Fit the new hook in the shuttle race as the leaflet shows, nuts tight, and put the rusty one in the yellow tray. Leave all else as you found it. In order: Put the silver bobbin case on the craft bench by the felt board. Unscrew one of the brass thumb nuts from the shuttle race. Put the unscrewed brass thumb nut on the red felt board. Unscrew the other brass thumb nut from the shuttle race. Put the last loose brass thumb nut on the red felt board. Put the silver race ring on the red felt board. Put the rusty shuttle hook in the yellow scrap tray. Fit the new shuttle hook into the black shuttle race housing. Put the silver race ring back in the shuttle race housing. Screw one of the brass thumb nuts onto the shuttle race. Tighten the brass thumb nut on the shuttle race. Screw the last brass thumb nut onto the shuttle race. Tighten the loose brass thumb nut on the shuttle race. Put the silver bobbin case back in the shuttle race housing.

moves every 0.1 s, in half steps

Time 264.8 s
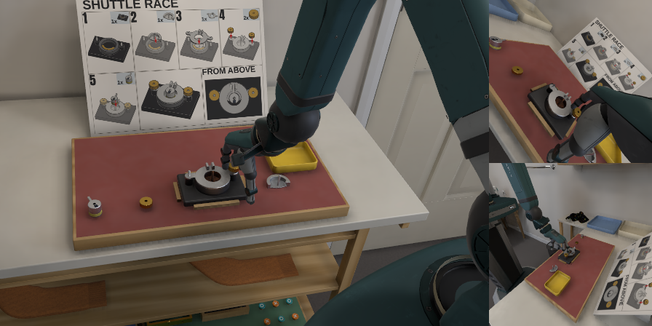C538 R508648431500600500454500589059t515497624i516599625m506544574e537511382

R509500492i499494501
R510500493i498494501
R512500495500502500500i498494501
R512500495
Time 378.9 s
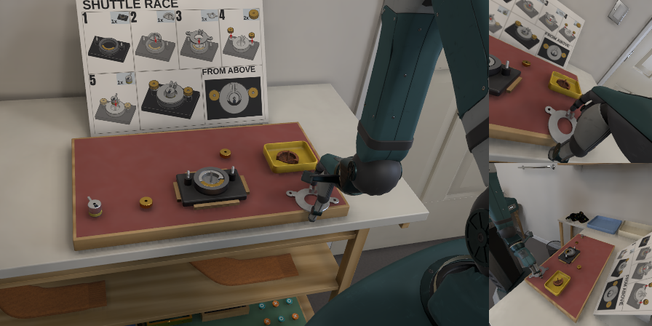C538 R546658434479597513512489599053t515500624i515593625m506543574e557522397

Ri500495500
Rt500505500i500495500
Rt500505500i500495500
Rt500505500i500495500
Rt500499500i500495500
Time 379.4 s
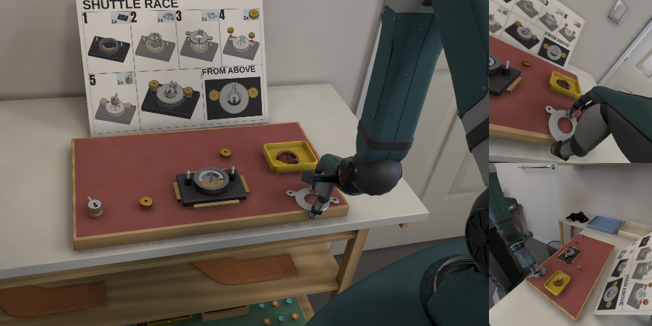C538 R546658434479597513512489599042t515507624i515585625m506543574e557522397

Rt500504500
Rt501509500i501491500m500500497
Rt501515499i501488499
Rm500500497
Rt501515499i501487499m500500497
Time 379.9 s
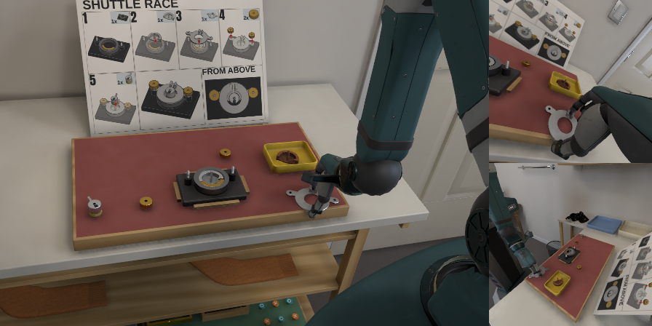C538 R546658434479597513512489599040t515509624i515583625m506544571e557522397

Ri501486499m500500497
Rt500514499m500500497
Rm500500497
hold
R500494500m500500497
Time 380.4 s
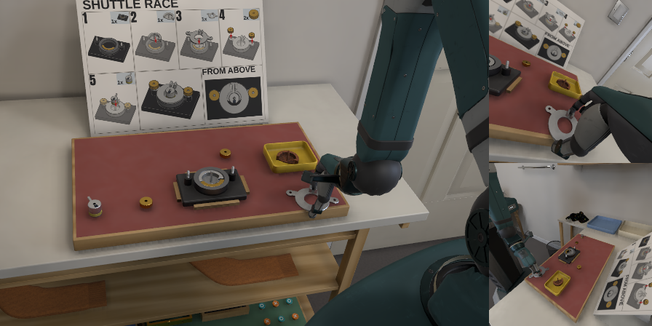C538 R546658434479597513512489599040t515509624i515583625m506544566e557522397

R499486502
R499482502
R498482499m500501498
R498482499
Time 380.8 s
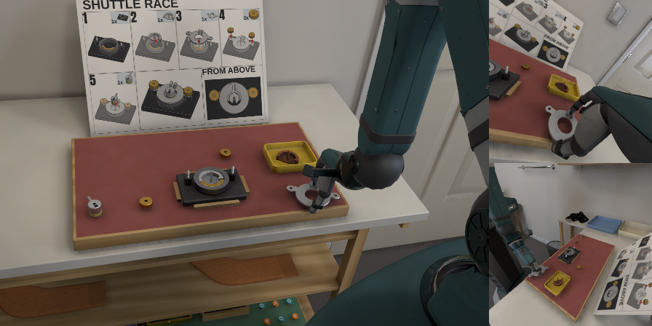C538 R546655434479597513512489599040t515509624i515583625m507544564e557519395

R498482499
R500488500
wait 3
R500498500
hold
hold
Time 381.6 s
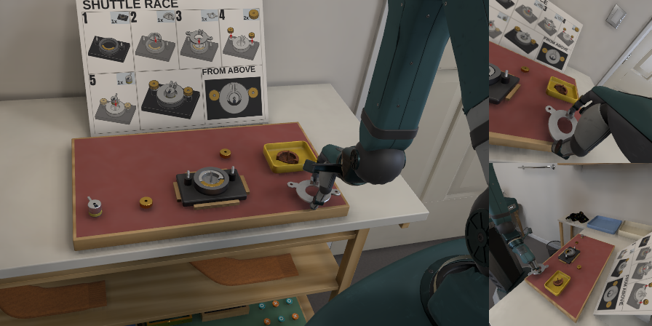C538 R546652434479597513512489599040t515509624i515583625m506545563e558517393

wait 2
R494486500500498500500
R485472502500496500500
R477466502500494500500
R470470502500492500500
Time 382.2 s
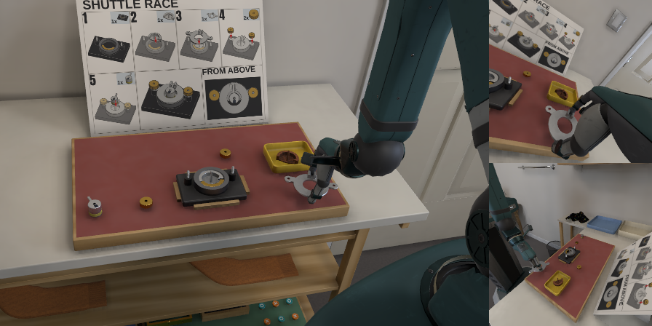C538 R543648434479597512509489599040t515509624i515583625m506545563e557513390

R465474505500492500500
R459478505500490500500
R451482504500488500500
R443486504500486500500
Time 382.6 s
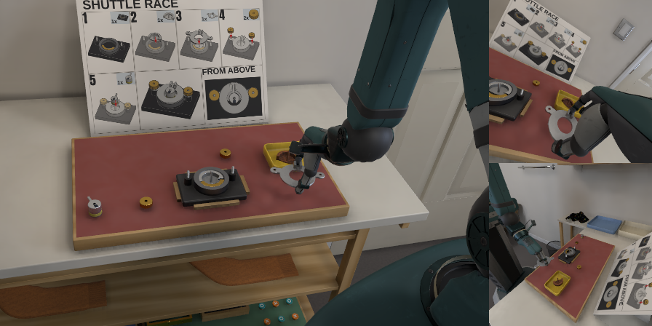C538 R535643435479597511502489599040t515509624i515583625m506545563e553509386

R434488506499486502500
R426490505499484502500
R421492506500482500500
R421496506502482501500t502514499
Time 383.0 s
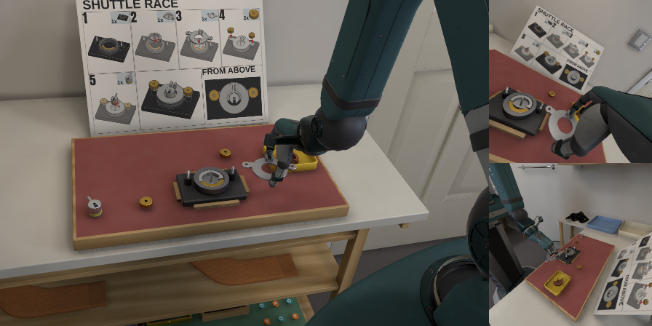C538 R523642436477597508493490599040t515509624i515583625m506545563e546509383

R424498505500484500500
R424498503499486502500
R427500502499486502500
R429502500500486500500
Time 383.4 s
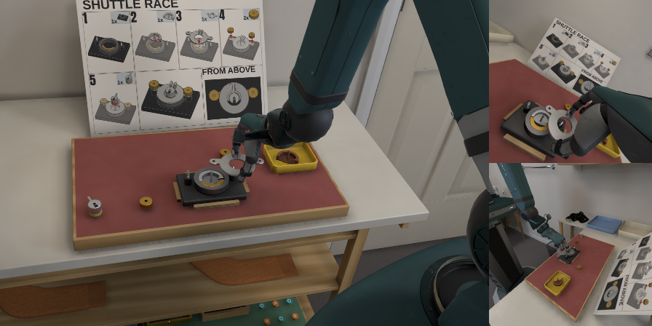C538 R508641437476597506482490598040t516509624i515583625m506545563e540510382

R441502502500488500500
R456502502502492501500
R473506499501496502500
R486510498499498502500
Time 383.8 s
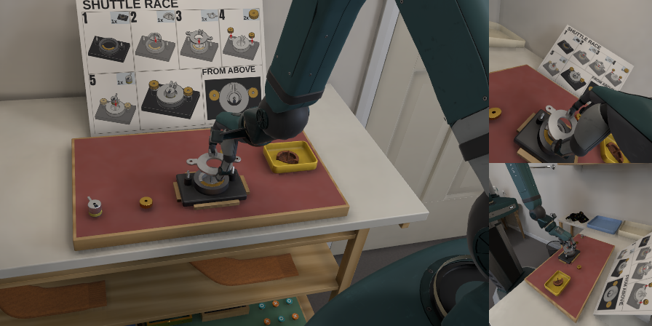C538 R497642438476597505475489596040t516509624i515583625m506545563e535513382

R494514498
R498516499
R498512499
hold
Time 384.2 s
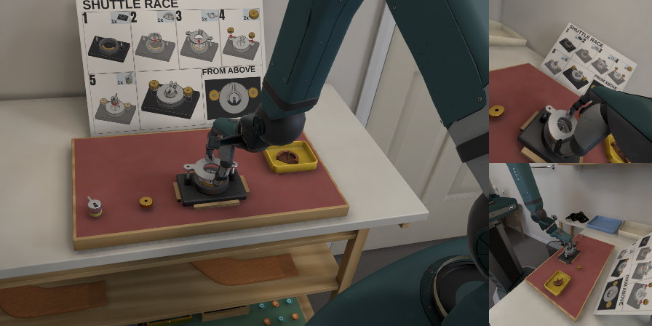C538 R496645437476597504475490596040t516509624i515583625m506545563e534515383

Rt500514499
hold
hold
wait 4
R502498499501496496500
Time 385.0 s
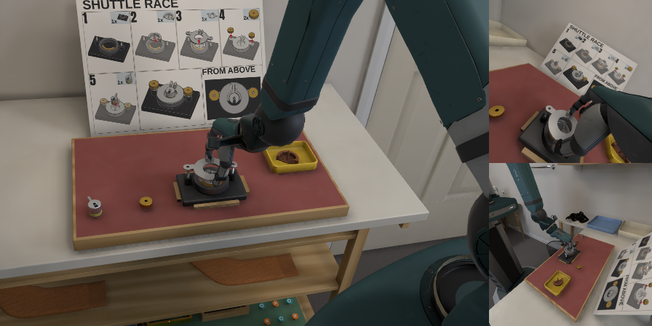C538 R496645437476597504474489596040t516509624i515583625m506545563e534515383

R502498499502494494500
R501498496502494494500
R501498498501494496500
R501500498
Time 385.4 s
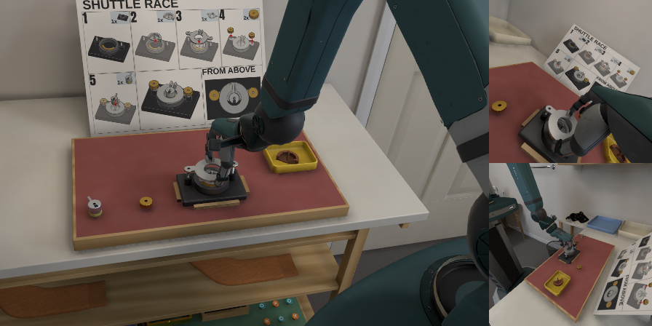C538 R496645437479598504470489595040t516509624i515583625m506545563e534514383

hold
R500500500500500500500
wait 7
R500500500t499514499
R500502500
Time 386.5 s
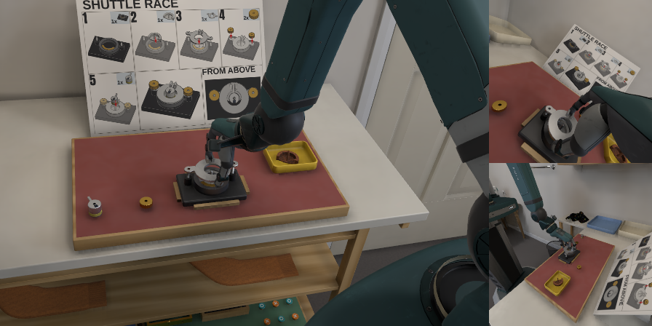C538 R496645437479598504470489595040t516509624i515583625m506545563e534514383

R500504500
R500504500
R500504500
R500504500
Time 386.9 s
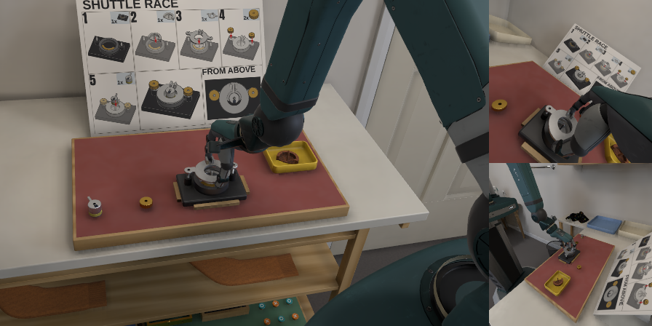C538 R496646437479598504470489595040t515509624i515583625m506545563e534515383

R500504500
R500506500
R501506498
hold
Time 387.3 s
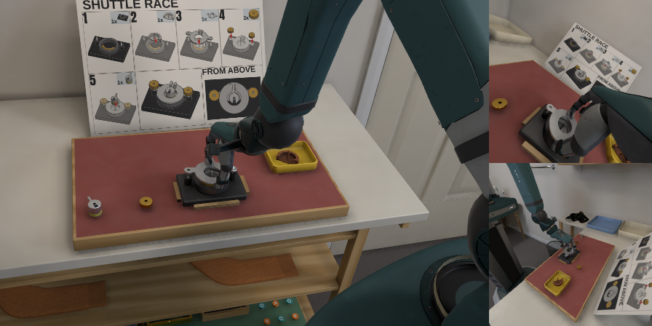C538 R496647437479598504470489595040t515509624i515583625m506545563e533516384

hold
R500500500
hold
hold
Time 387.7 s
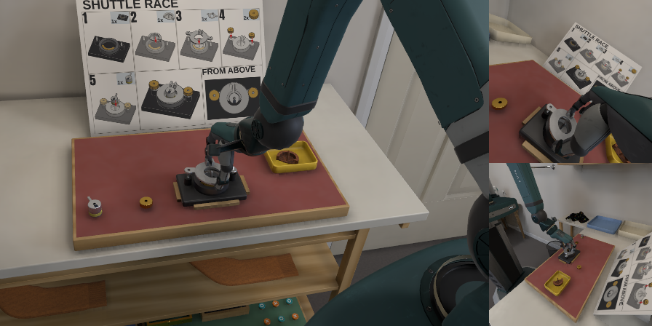C538 R496647437479598504470489595040t515509624i515583625m506545563e533516384

hold
hold
Rt502514499
hold
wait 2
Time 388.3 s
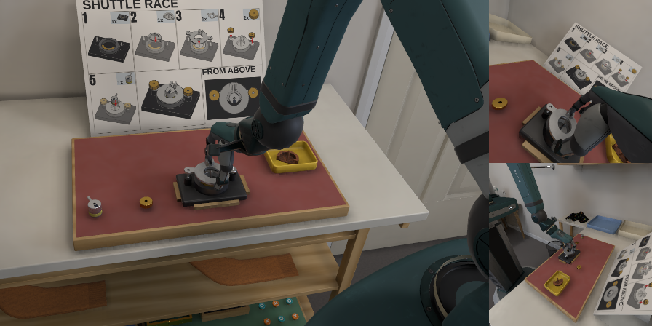C538 R496647437479598504470489595040t516509624i515583625m506545563e533516384

R499498502
hold
hold
R500500500
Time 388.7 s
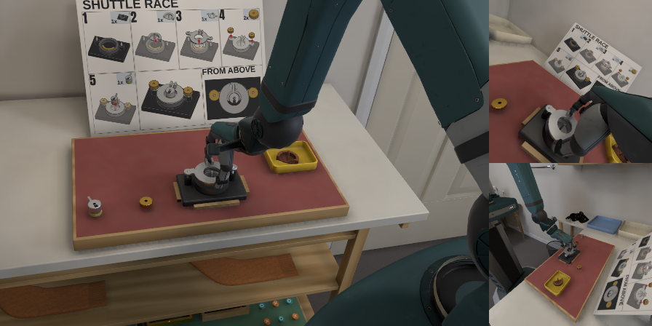C538 R496647437479598504470489595040t516509624i515583625m506545563e533516384

hold
R500502500
R500504500
R500504500
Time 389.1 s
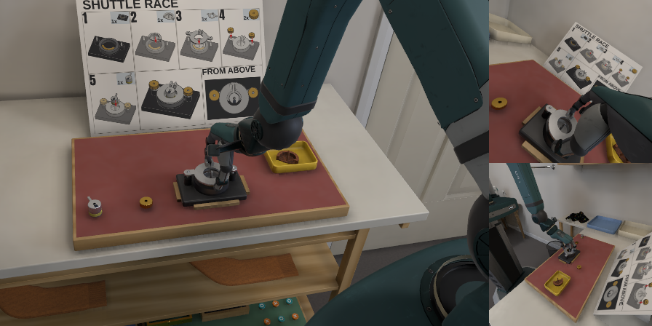C538 R496648437480598504470489595040t516509624i515583625m506545563e533517384

R500504500
R500504500
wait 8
R500500500
R500502500
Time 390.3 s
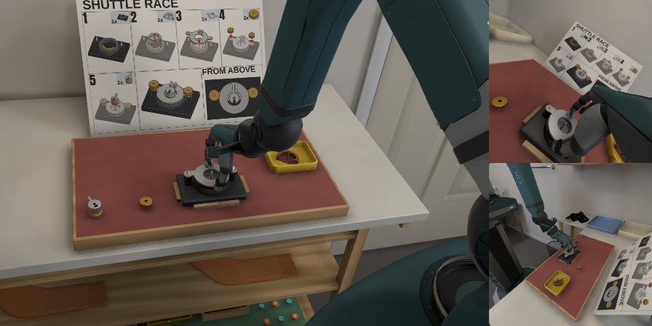C538 R496649437479598504470489595040t516509624i515583625m506545563e533517385

R500504500
R500506500
R500506500
Rt500514499
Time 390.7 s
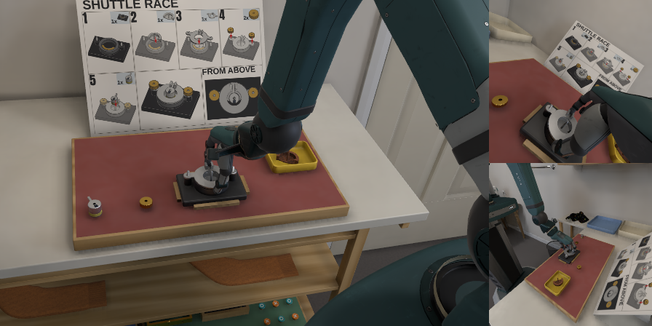C538 R496650437479598504470489595040t516509624i515583625m506545563e532518385

R500502500
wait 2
Rt500511500i501490500
Rt500504500i500497500
Rt500499500i500501500
Rt500497500i500503500
Rt500495500i500505500
Rt500490500i500510500m500499505
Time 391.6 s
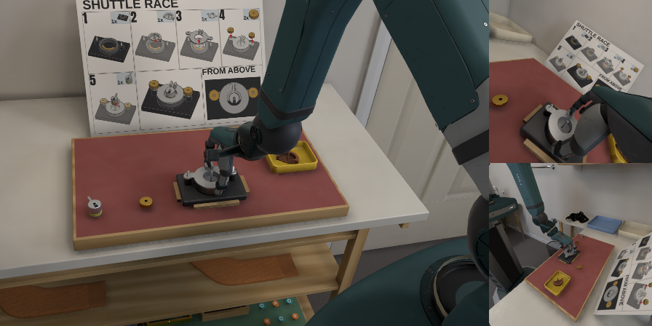C538 R496650437479598504470489595046t515505624i515588625m506545563e532518386

Rt500493500m500500506
Ri500505500m500500507
Rm500500506
Ri500499500m500499505
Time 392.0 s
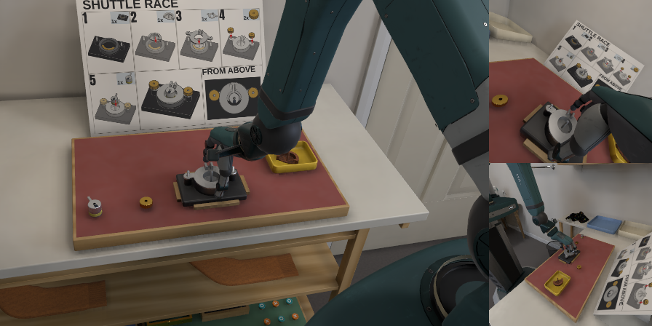C538 R496650437479598504470489595055t515500624i515595625m506544572e532518386

hold
hold
R500490500
R500480500
R501476498
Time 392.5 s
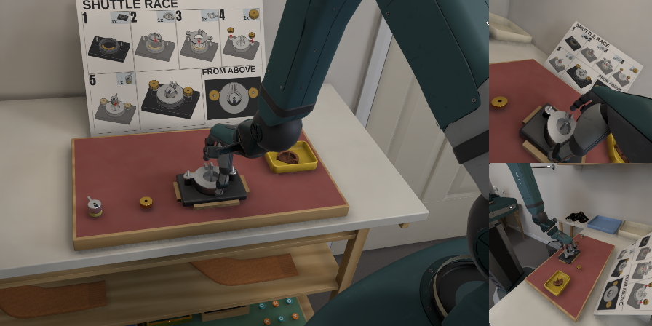C538 R496649437479598504470489595054t515500624i515593625m506543574e533517385

R501478498
R500480500m500500501
R500482500
R494484498501496496500
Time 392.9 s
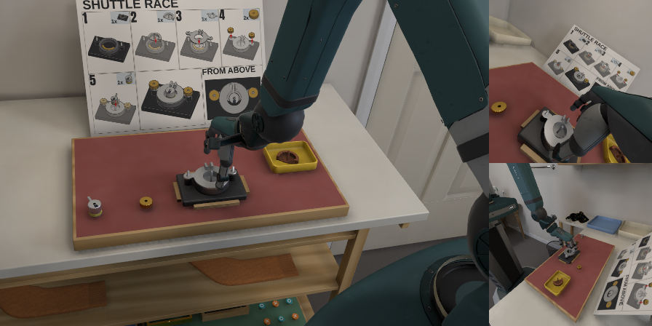C538 R496644437479598504470489595054t515500624i515593625m506543574e534514382

R487486494502490494500
R476488489503482490500
R467488484504476487500
R457490481507470483500
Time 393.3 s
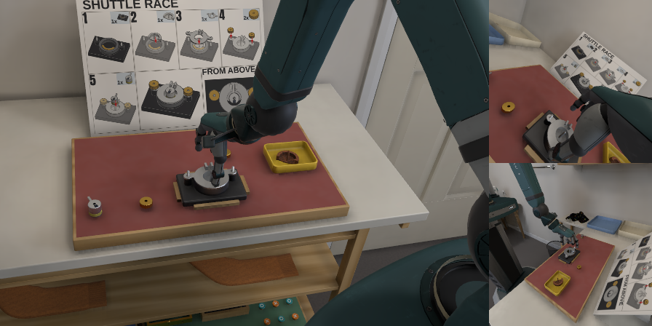C538 R492641435486599505459490591054t515500624i515593625m506543575e533511379

R456492481507470483500
R468496487503480488500
hold
hold
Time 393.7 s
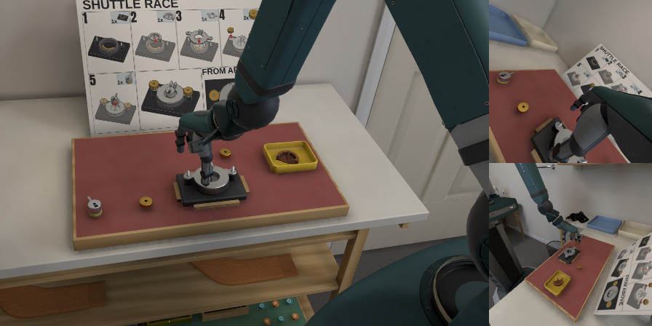C538 R486641433493600506445491583054t515500624i515593625m506543575e530511377

R501500498500500500500
hold
hold
hold
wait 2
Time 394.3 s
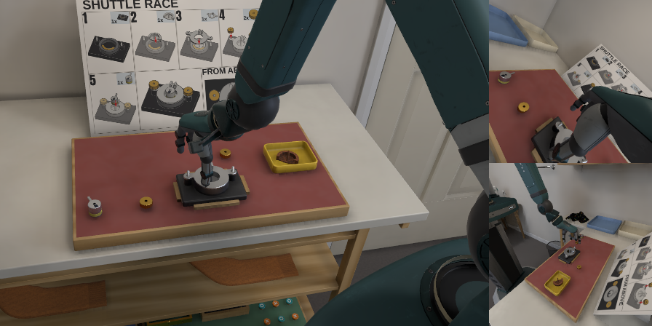C538 R486641432493600506445491583054t515500624i515593625m506543575e530511377

R487502494502490494500t500504500i500496500
R472506488503480488500t500512500i500488500
R459510482507470483500
R454512478507466481500t500511500i500489500
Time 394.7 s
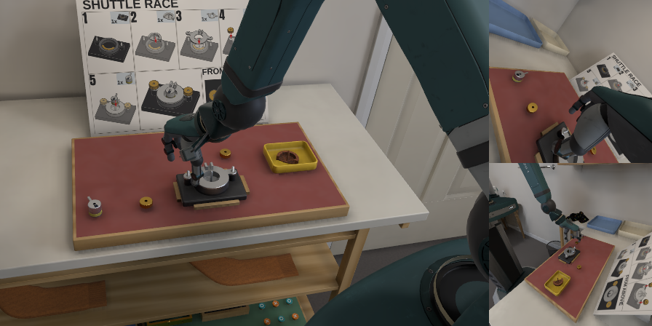C538 R481642430501600509432494573038t516510625i515583626m506543575e528512376

R453512476507464481500t500510500i500490500
R453510476509466484500t500509500i500495500
R459510478508470486500t500502500i500495500
R464510481508474488500t500502500
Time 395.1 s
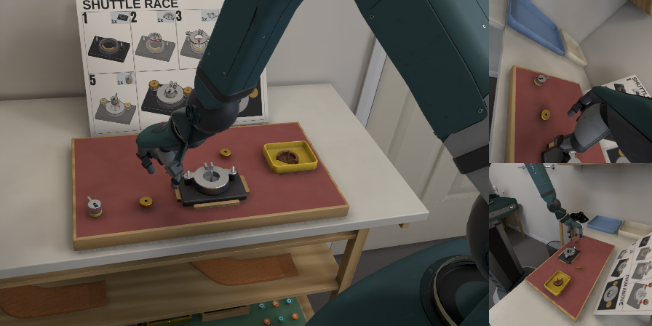C538 R473644426510598516417499556027t515518625i515575626m506543575e522514374

R473512486509478492500t500499500i500497500
R479516488510480495500t500506499i500493499m500500498
R483524487512480495500t500502500i500497500m500501500
R481528486512478493500i500501500
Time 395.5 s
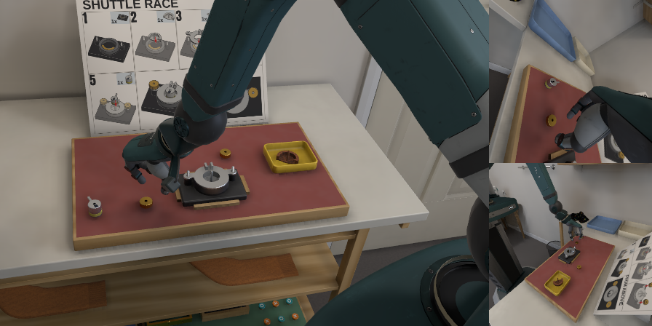C538 R469647424511597523410500544021t516521624i515570625m507543573e519517374

R481526488512478493500m500500501
R484522489512482495500
R492518493507490498500
R497516497
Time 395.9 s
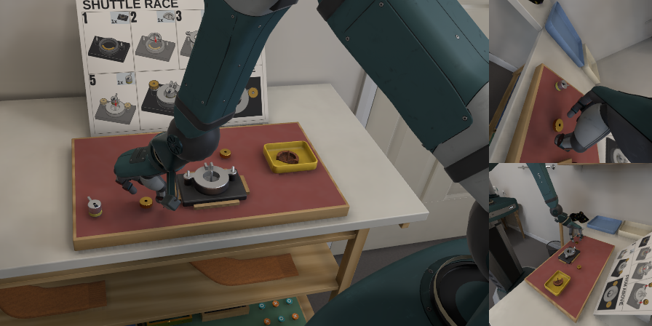C538 R466652422511594532406500533024t515520625i515573625m507543574e515521374

R500516500
R500518500
R500518500
R500514500
